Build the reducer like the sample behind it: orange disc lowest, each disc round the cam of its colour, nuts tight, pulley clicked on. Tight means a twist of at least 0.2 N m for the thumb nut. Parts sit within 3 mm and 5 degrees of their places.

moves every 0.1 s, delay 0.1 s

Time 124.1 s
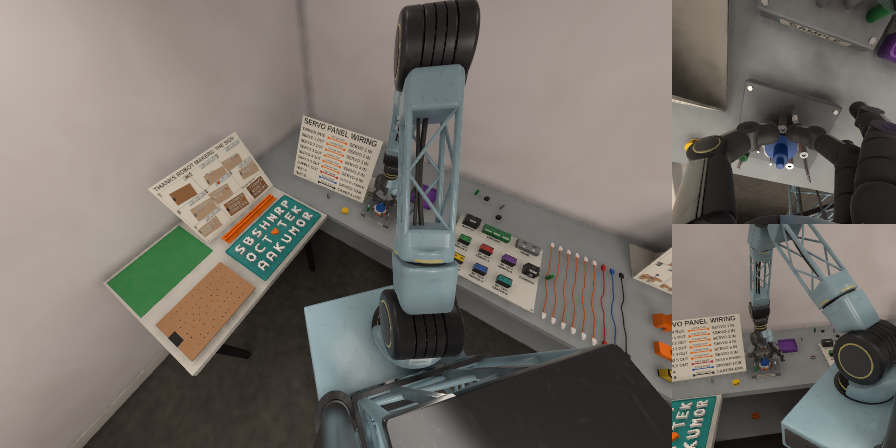C556 R556707419500600500594500466008t500482658i530595676m500514660r470596676e540537362

hold
hold
Rm500502501
Rm500502501
R500498500
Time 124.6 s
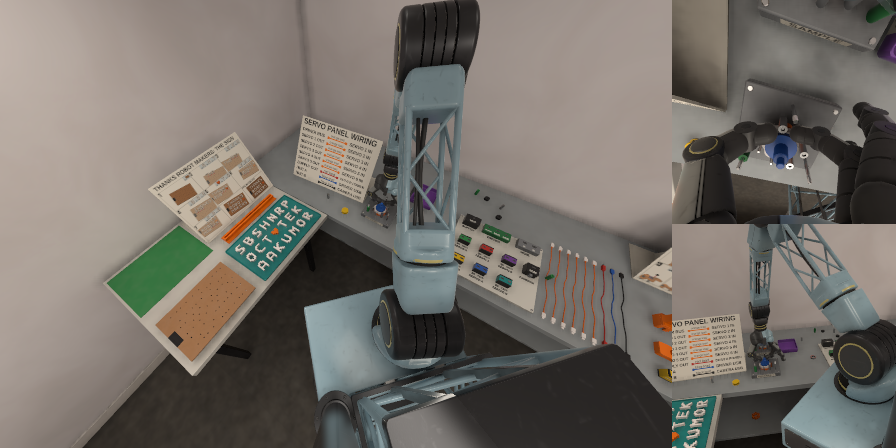C556 R556707419500600500594500466015t500479658i530598674m500517660r470599674e540537362

R500489500
R502480500500499500500i500507497r500506497
R510477501500496499500i500516491m500499500r500514492
R521481504500492499500t500501500i500516491r500516490
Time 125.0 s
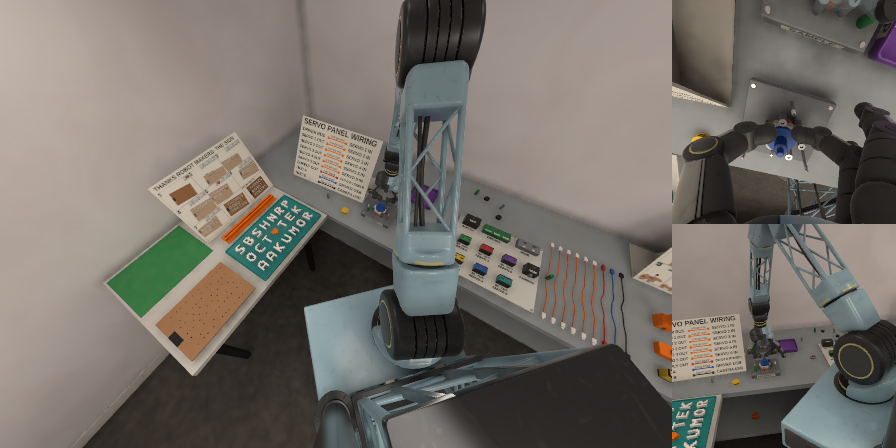C556 R558700419500600500595500469016t500479658i530605671m500519660r470605671e540533358

R537485508500486500500i500514491r500515490
R550488511499481500500i500511492r500512491e540500498
R558492512499479500500i500509493r500509493e545504501
R560496512500478500500i500506495
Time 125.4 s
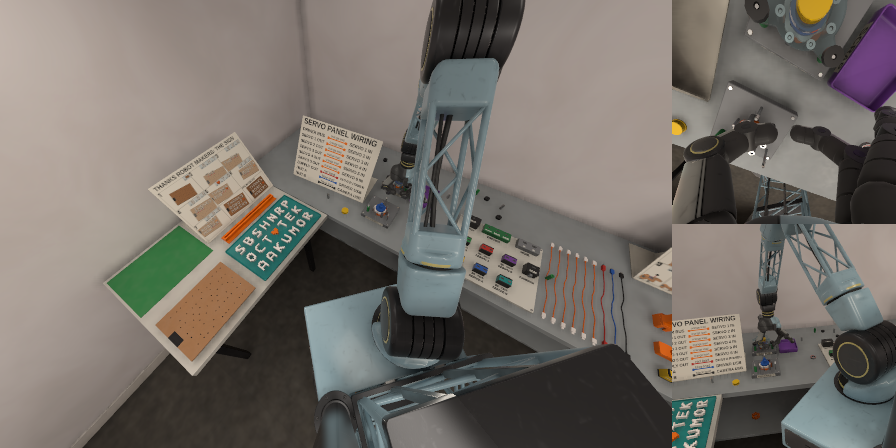C556 R578695423500600500600500495014t500480658i530621660m500518660r470621660e554533357

R561499513500477500500r500503497
R561500513500477500500
R561502513500477500500i500501499
R561504513501477499500
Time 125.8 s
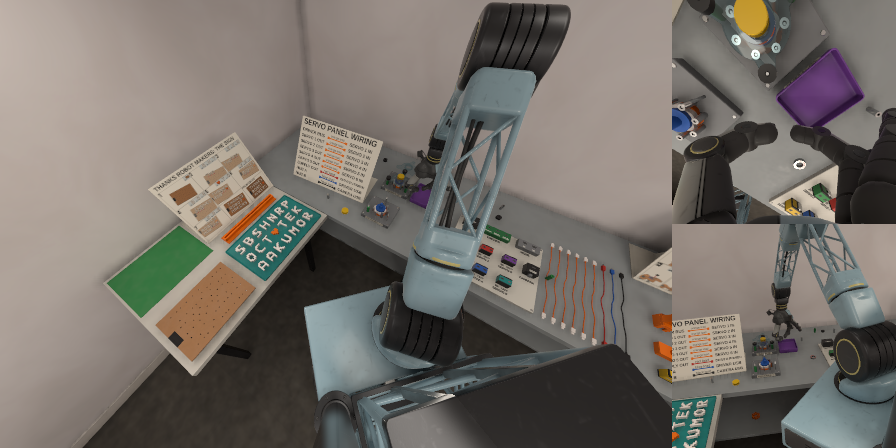C556 R604695429500600499595500530014t500480658i530624657m500518660r470624657e574539358

R561506512501477499500
R560508512500477500500
R557511512500479500500
R551515511501481499500e540527501
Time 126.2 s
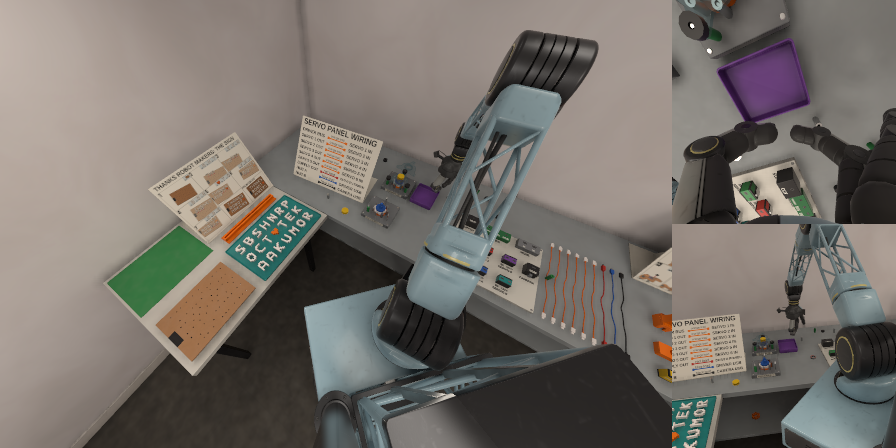C556 R630699435500600499579501561014t500480658i530624657m500518660r470624657e592549360

R537517508501486499500e531524501
R523516504501492500500e519519503
R510510502501496499500e507509502
R502503501501499499500
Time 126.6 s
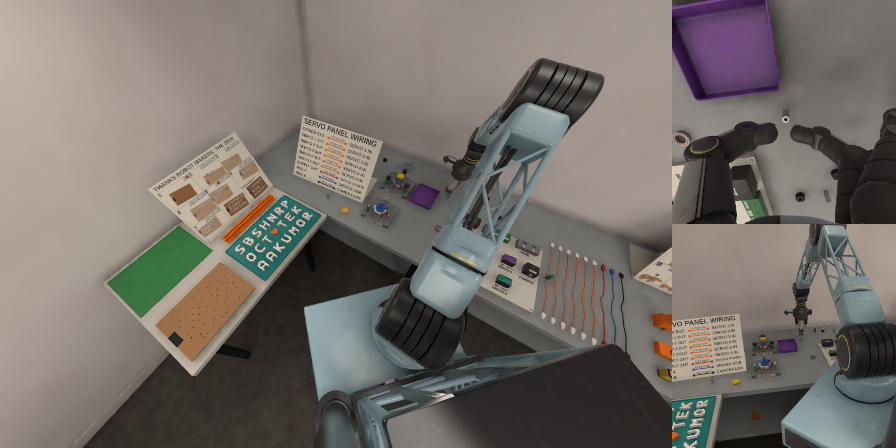C556 R642705437500600500569500572014t500480658i530625657m500518660r470624657e602558360

hold
R499500500
hold
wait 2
R500506500
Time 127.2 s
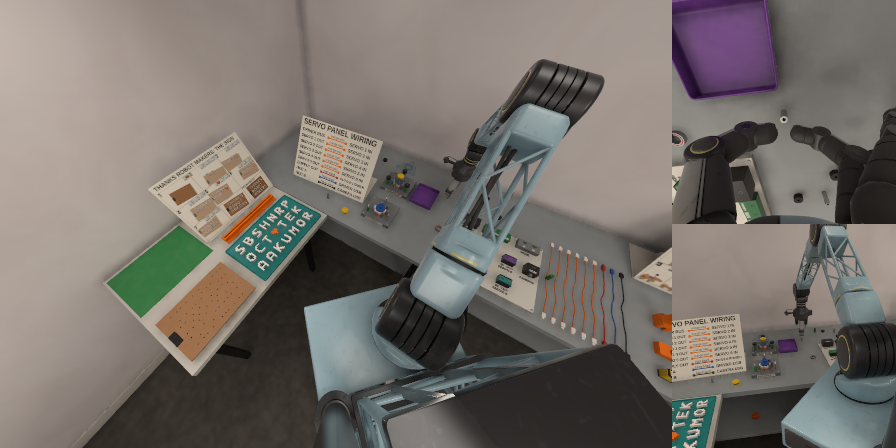C556 R642705437500600500569500572014t500480658i530625657m500518660r470624657e602557360

R500512501
R500515501
R500514500
R500510500
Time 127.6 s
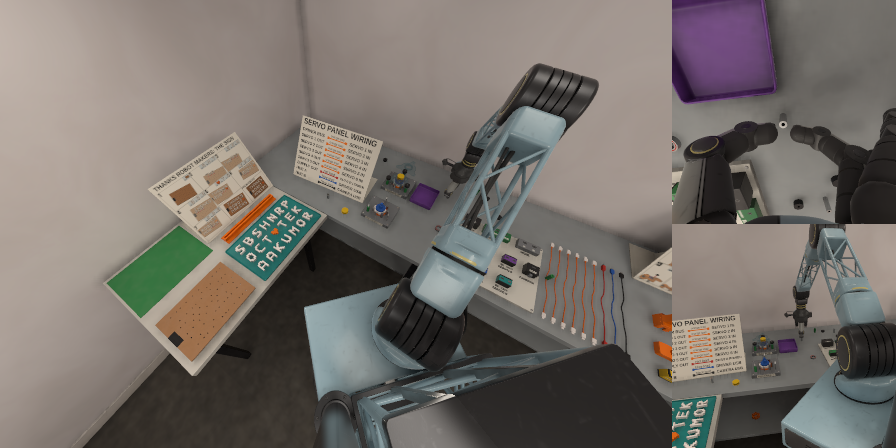C556 R642710437500600500569500572014t500480658i530625657m500518660r470624657e603561362

R500505500
R500502500
hold
hold
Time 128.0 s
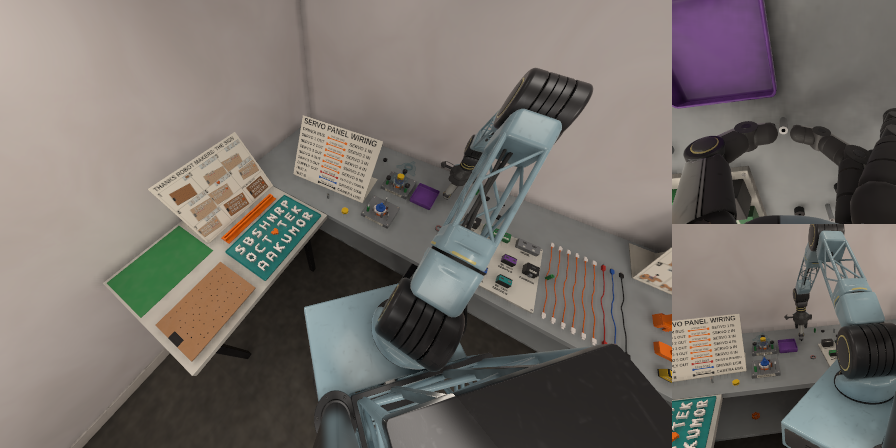C556 R642712437500600500569500572014t500480658i530625657m500518660r470624657e603562363

Rt500502500m500498500
Rt500505500m500495500
Rm500495500
Rt500504500m500495500
Rt500504500m500495500
